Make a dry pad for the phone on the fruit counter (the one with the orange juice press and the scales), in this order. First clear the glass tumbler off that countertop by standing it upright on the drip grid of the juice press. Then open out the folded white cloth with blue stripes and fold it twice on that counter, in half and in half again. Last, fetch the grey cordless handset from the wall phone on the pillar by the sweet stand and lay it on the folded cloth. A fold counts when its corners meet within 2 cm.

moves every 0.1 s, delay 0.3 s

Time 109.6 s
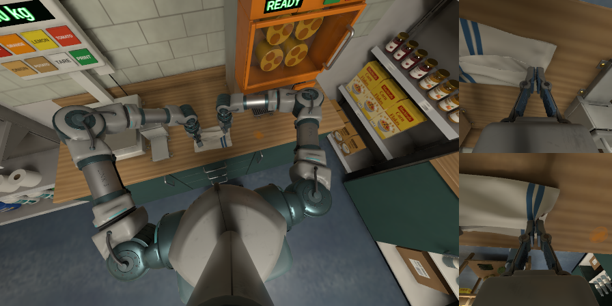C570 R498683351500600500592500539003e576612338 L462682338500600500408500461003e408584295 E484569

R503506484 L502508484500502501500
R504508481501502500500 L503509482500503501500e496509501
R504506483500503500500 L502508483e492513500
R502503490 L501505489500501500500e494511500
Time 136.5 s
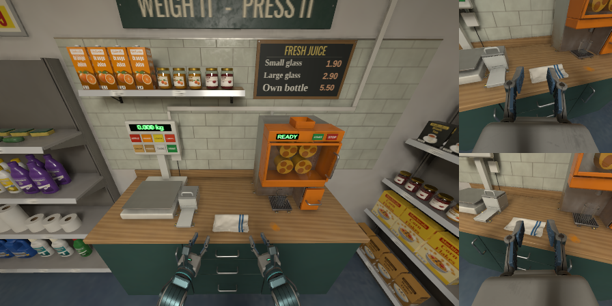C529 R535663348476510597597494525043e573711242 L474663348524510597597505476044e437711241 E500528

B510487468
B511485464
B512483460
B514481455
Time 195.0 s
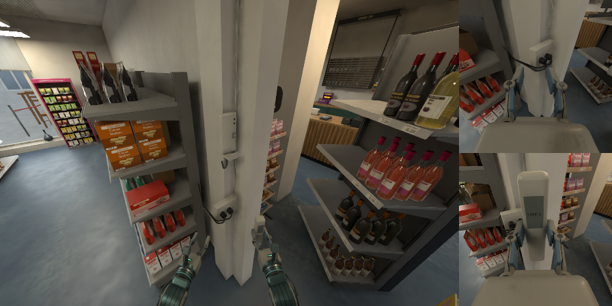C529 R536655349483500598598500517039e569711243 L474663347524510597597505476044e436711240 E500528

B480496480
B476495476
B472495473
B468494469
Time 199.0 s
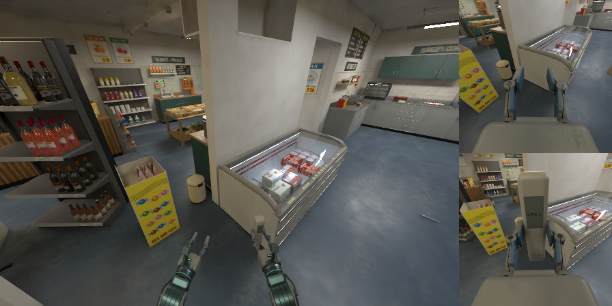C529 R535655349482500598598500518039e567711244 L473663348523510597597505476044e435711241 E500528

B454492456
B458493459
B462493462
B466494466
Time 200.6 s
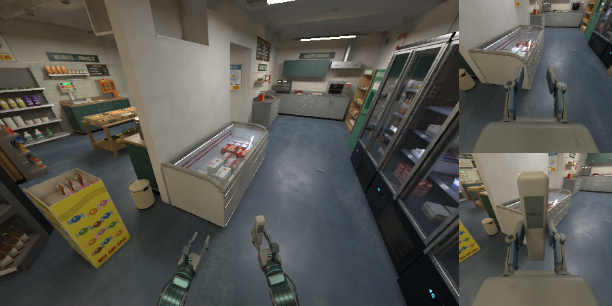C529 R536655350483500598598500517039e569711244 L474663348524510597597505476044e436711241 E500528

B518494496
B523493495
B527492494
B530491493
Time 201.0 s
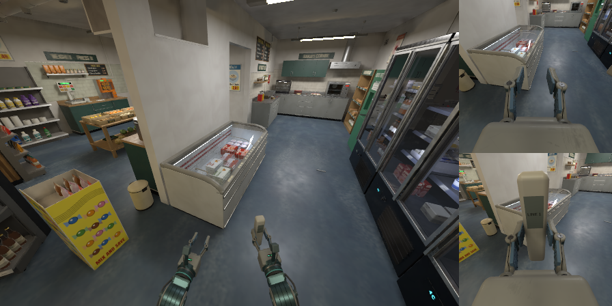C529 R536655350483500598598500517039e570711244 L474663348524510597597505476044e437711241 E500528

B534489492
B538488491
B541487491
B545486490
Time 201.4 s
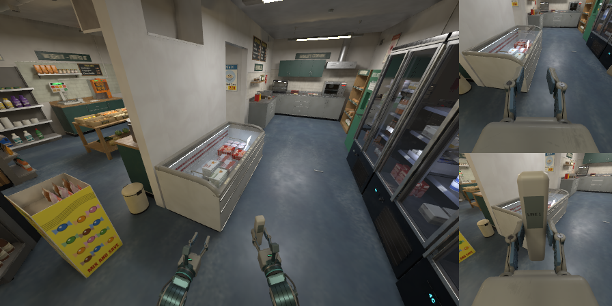C529 R536655349483500598598500517039e570711244 L474663348524510597597505476044e437711241 E500528

B548485489
B551485488
B554483488
B557482487
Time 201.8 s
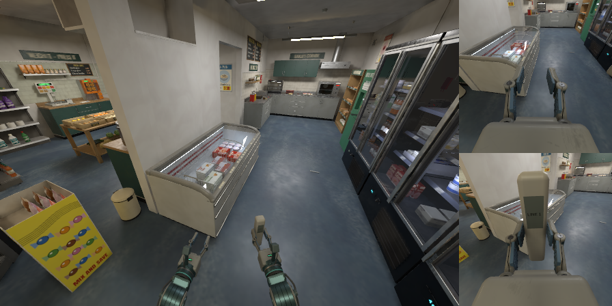C529 R536655350483500598598500517039e570711244 L474663348524510597597505476044e437711241 E500528

B559481487
B561481486
B564480485
B566479485
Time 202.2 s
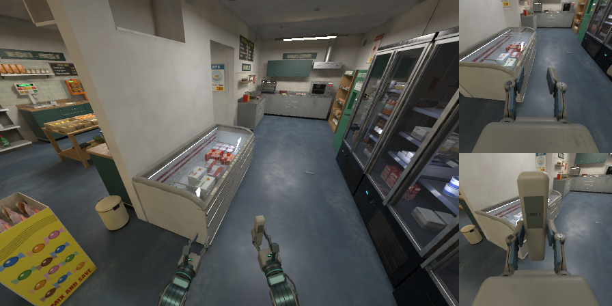C529 R536655349483500598598500517039e570711244 L474663348524510597597505476044e437711241 E500528

B567479485
B568479485
B569478484
B570477484
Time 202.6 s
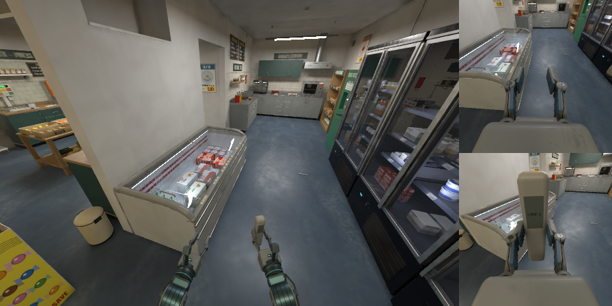C529 R536655349483500598598500517039e570711244 L474663348524510597597505476044e437711241 E500528

B571477484
B572477483
B572478483
B571478484
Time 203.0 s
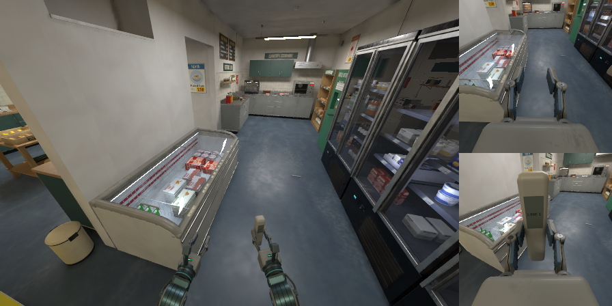C529 R536655349483500598598500517039e570711244 L474663348524510597597505476044e437711241 E500528

B571477484
B570477484
B569478484
B568479485
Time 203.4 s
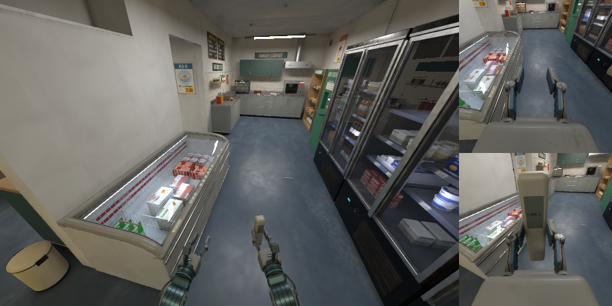C529 R536655349483500598598500517039e569711243 L474663347524510597597505476044e437711240 E500529

B567479485
B565480485
B563480485
B561481486
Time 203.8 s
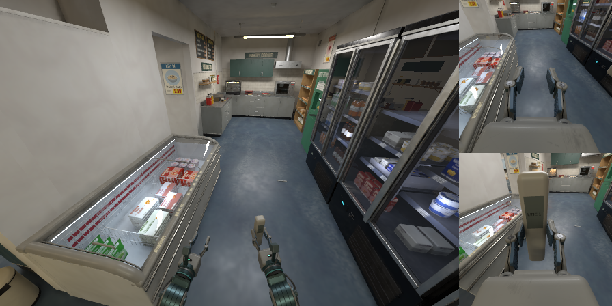C529 R536655349483500598598500517039e569711244 L474663347524510597597505476044e436711240 E500529

B559481487
B556482487
B554483488
B551484488
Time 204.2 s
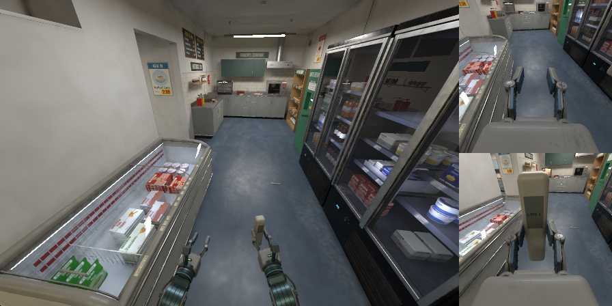C529 R536655349483500598598500517039e569711243 L474663347524510597597505476044e437711240 E500529

B548485489
B545486490
B541487491
B537488491
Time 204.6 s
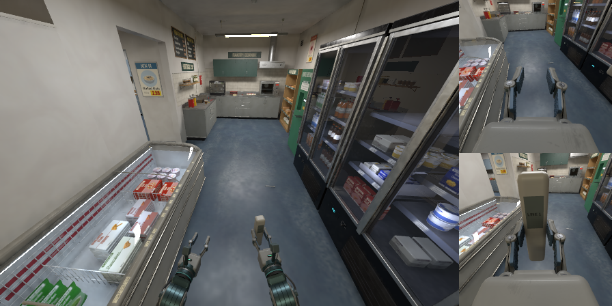C529 R536655349483500598598500517039e569711243 L474663347524510597597505476044e436711240 E500529

B534490492
B530491493
B526492494
B523493495
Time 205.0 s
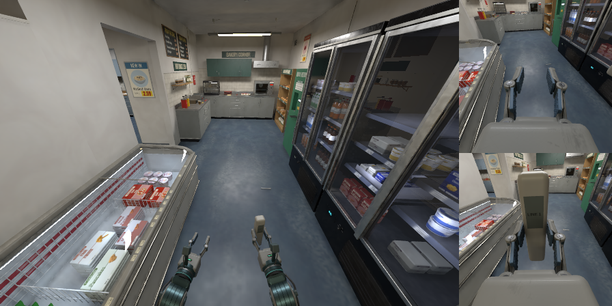C529 R536655349483500598598500517039e569711243 L474663347524510597597505476044e436711240 E500529

B519494496
B514496497
B509497498
B505498499
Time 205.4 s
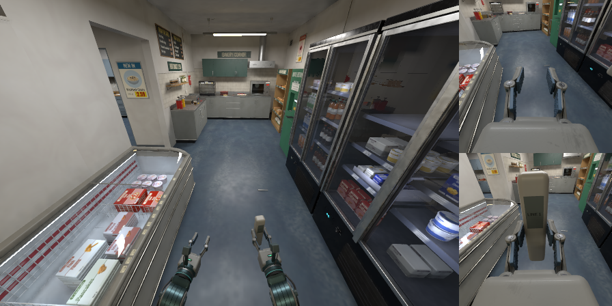C529 R536655349483500598598500517039e569711243 L474663347524510597597505476044e436711240 E500529

B503499500
B504500500
B507501500
B512501500
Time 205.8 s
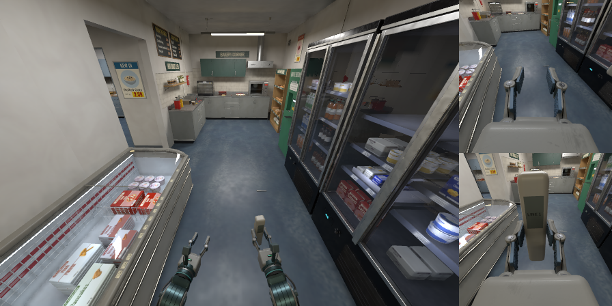C529 R536655349483500598598500517039e569711243 L474663347524510597597505476044e436711240 E500529

B518500500
B523500501
B527500501
B531500501
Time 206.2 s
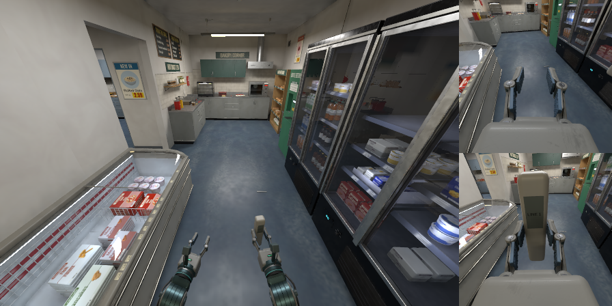C529 R536655350483500598598500517039e569711244 L474663348524510597597505476044e436711241 E500528

B536501501
B541501501
B544501501
B548501502
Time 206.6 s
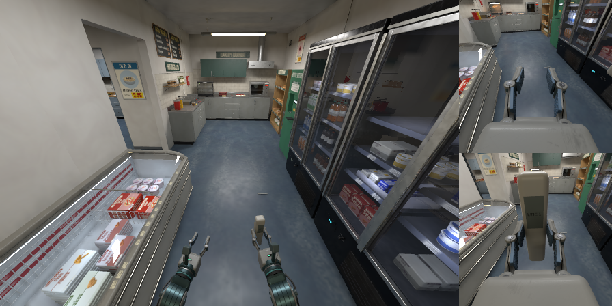C529 R536655350483500598598500517039e569711244 L474663348524510597597505476044e436711241 E500528

B552501502
B555500501
B558501501
B561501502
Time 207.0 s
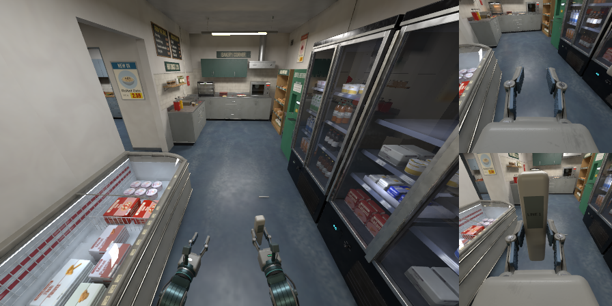C529 R536655349483500598598500517039e569711244 L474663348524510597597505476044e436711241 E500529

B564501502
B566501502
B568501502
B570501502
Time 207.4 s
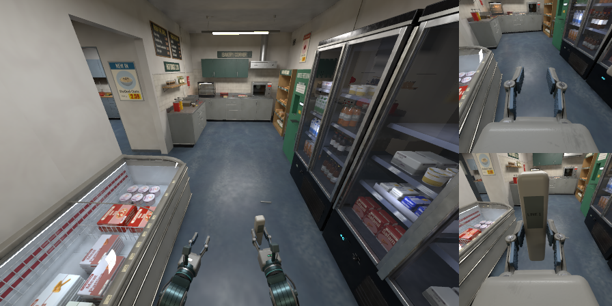C529 R536655349483500598598500517039e569711244 L474663348524510597597505476044e436711241 E500528

B572501502
B573501502
B573501502
B574501502
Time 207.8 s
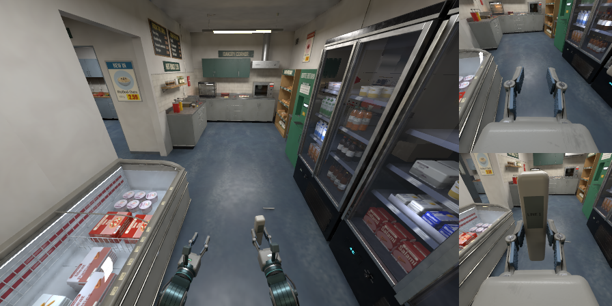C529 R536655349483500598598500517039e569711244 L474663348524510597597505476044e436711241 E500528

B575501502
B575502502
B574502502
B573501502
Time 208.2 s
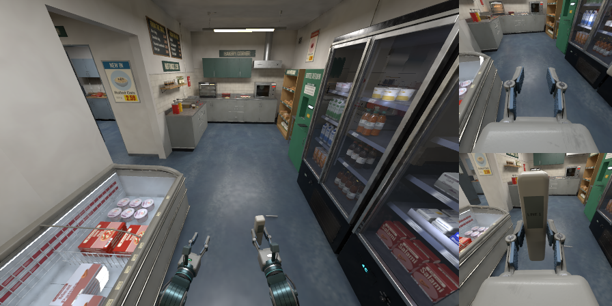C529 R536655349483500598598500517039e569711244 L474663348524510597597505476044e436711241 E500529

B573501502
B571501502
B569501502
B568501502
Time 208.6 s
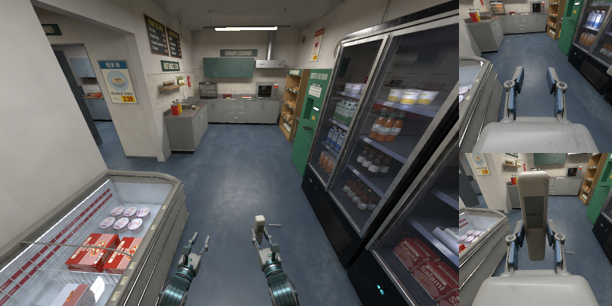C529 R536655349483500598598500517039e569711243 L474663347524510597597505476044e437711240 E500529

B565501502
B563501502
B560501502
B557501502
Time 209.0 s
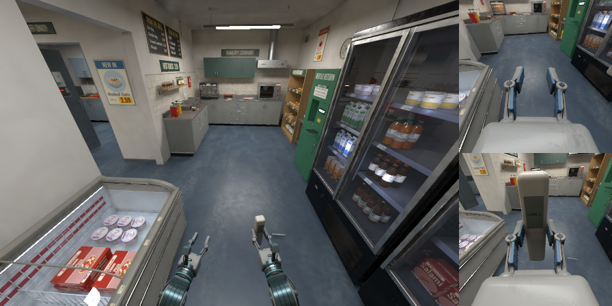C529 R536655349483500598598500517039e569711243 L474663347524510597597505476044e436711240 E500528

B554501502
B550501501
B546501501
B543500501
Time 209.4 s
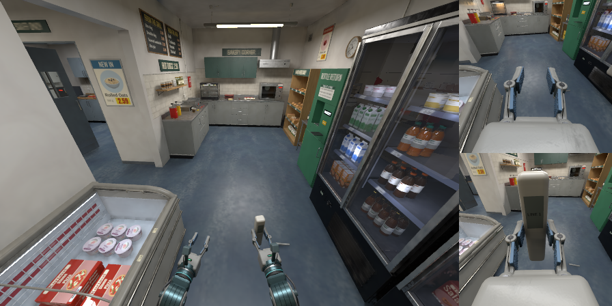C529 R536655349483500598598500517039e569711243 L474663347524510597597505476044e436711240 E500529

B539500501
B535500501
B530501501
B526501501
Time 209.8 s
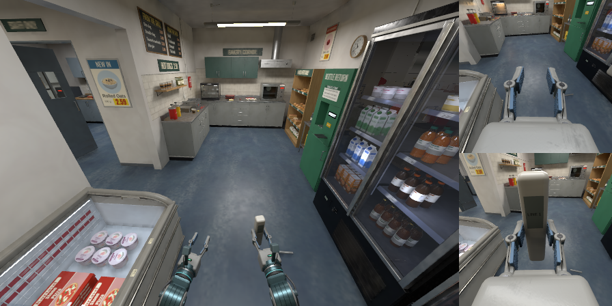C529 R536655349483500598598500517039e569711243 L474663347524510597597505476044e437711240 E500529

B521500501
B516500501
B511500500
B507500500
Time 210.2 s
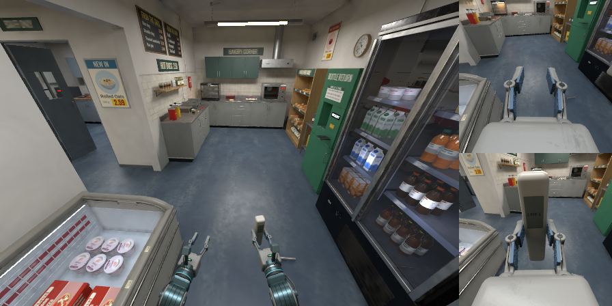C529 R536655349483500598598500517039e569711243 L474663347524510597597505476044e436711240 E500529

hold
B504500500
B509500500
B514501501
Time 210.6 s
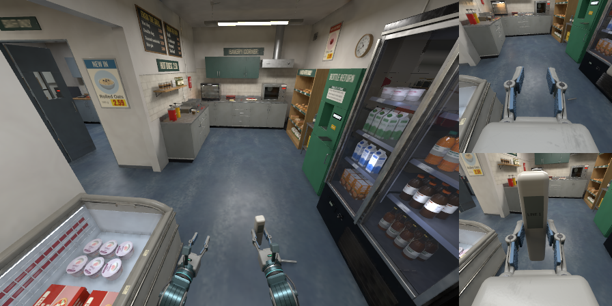C529 R536655349483500598598500517039e569711243 L474663347524510597597505476044e436711240 E500529

B519501501
B525501501
B531500502
B536501502
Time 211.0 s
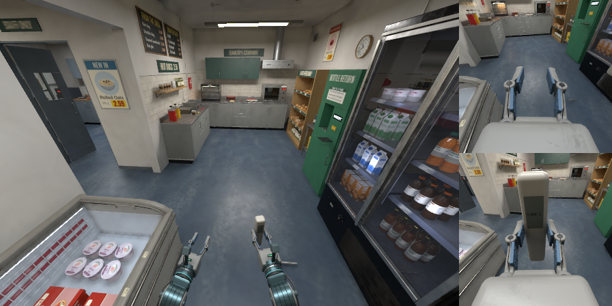C529 R536655350483500598598500517039e569711245 L474663348524510597597505476044e436711241 E500528

B540501502
B545501502
B549501502
B553501503
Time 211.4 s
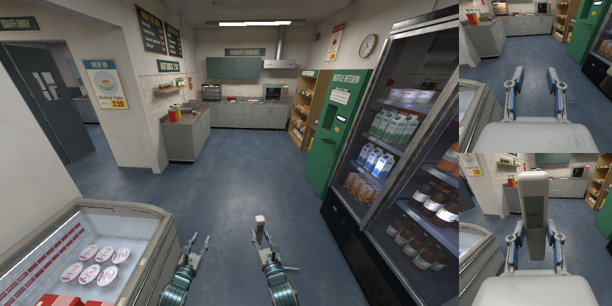C529 R536655350483500598598500517039e569711244 L474663348524510597597505476044e436711241 E500528

B557501503
B561502503
B564502503
B566502504
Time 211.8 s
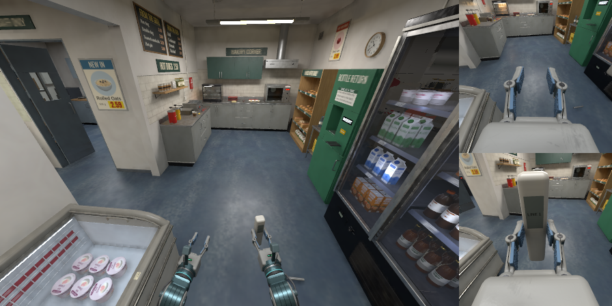C529 R536655350483500598598500517039e569711244 L474663348524510597597505476044e436711241 E500528

B568501504
B571501503
B572502503
B573502504
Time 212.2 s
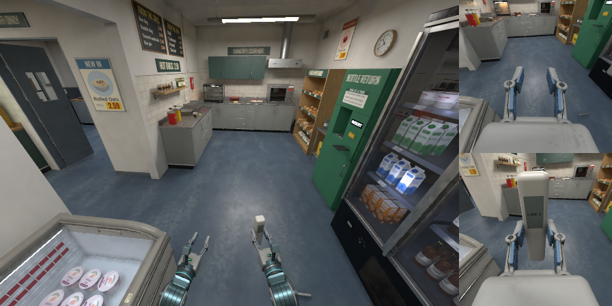C529 R536655349483500598598500517039e569711244 L474663348524510597597505476044e436711241 E500529

B573502504
B573502504
B574502504
B573502504
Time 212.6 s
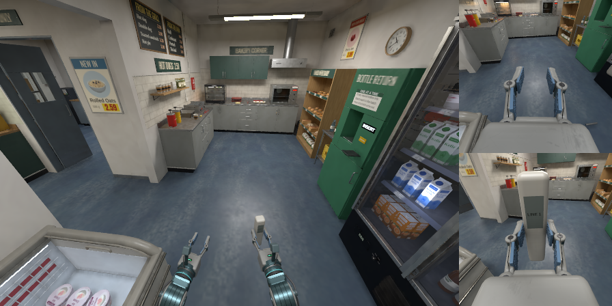C529 R536655349483500598598500517039e569711244 L474663348524510597597505476044e436711241 E500529

B572502504
B571501503
B569501503
B566502504
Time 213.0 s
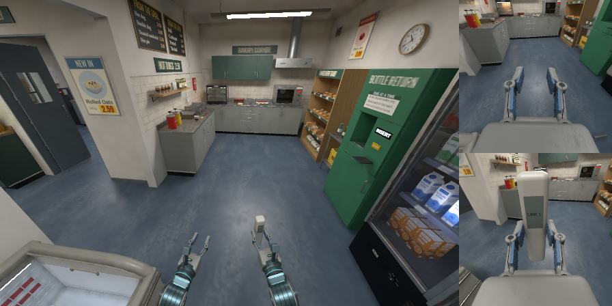C529 R536655349483500598598500517039e569711244 L474663347524510597597505476044e436711240 E500528

B564502504
B561501503
B557501503
B553501503
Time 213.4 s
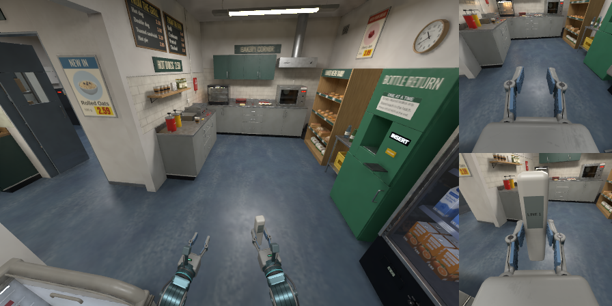C529 R536655349483500598598500517039e569711243 L474663347524510597597505476044e436711240 E500529

B550501502
B546501502
B541501502
B536501502
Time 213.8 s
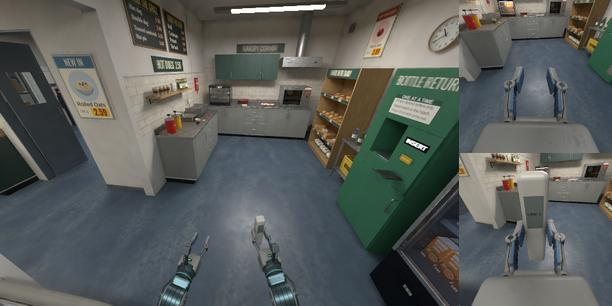C530 R536655349483500598598500517039e569711243 L474663347524510597597505476044e436711240 E500529

B531501502
B525501501
B520501501
B515500501
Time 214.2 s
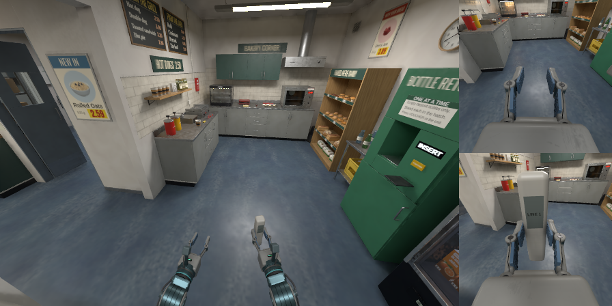C530 R536655349483500598598500517039e569711243 L474663347524510597597505476044e436711240 E500529

B509500500
B504500500
B504500502
B507500504
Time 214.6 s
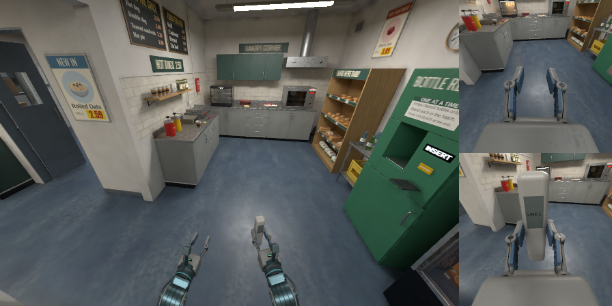C529 R536655349483500598598500517039e569711243 L474663347524510597597505476044e437711240 E500529

B513500507
B520501511
B526501514
B531501517
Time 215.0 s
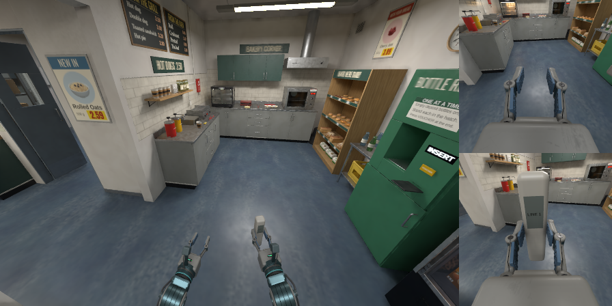C529 R536655349483500598598500517039e569711245 L474663348524510597597505476044e436711242 E500528

B537501520
B543502522
B547502525
B552502528
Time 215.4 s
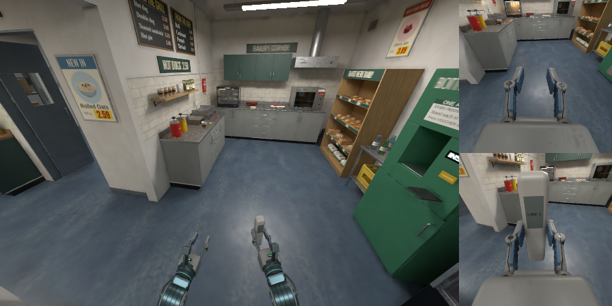C529 R536655350483500598598500517039e569711244 L474663348524510597597505476044e436711241 E500528

B556502530
B560503532
B563503534
B566503535
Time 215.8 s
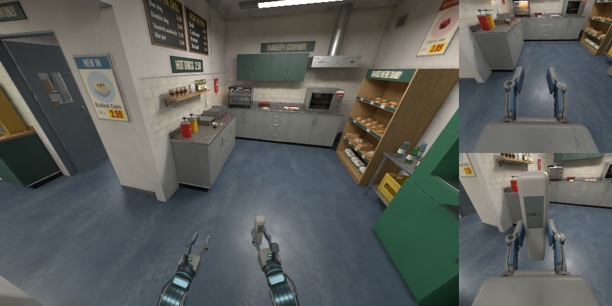C529 R536655350483500598598500517039e569711244 L474663348524510597597505476044e436711241 E500529

B568503536
B570504537
B571504538
B572504539
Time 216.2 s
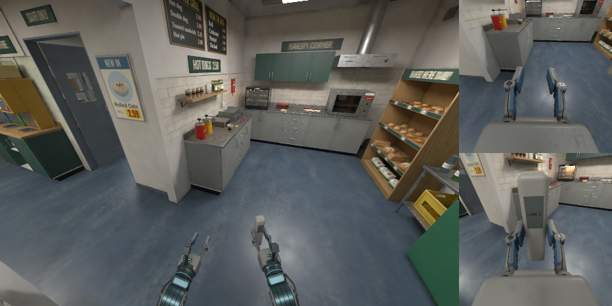C529 R536655349483500598598500517039e568711244 L474663348524510597597505476044e436711241 E500528

B573504539
B573504539
B572503539
B571503538
